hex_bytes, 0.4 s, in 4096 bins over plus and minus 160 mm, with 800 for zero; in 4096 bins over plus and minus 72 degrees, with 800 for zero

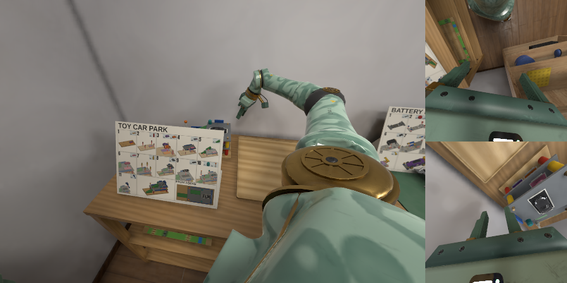R 152 365 690, -27 94 22, -61 1 -79, 36. L -320 281 -24, 1 100 0, -58 1 -81, 110. Base. Head -54 39. Camera 544, 0 62 78, 100 0 0

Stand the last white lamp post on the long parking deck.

8047FD7FF800800800ACB8057FD7FE80080080000043161878A800800
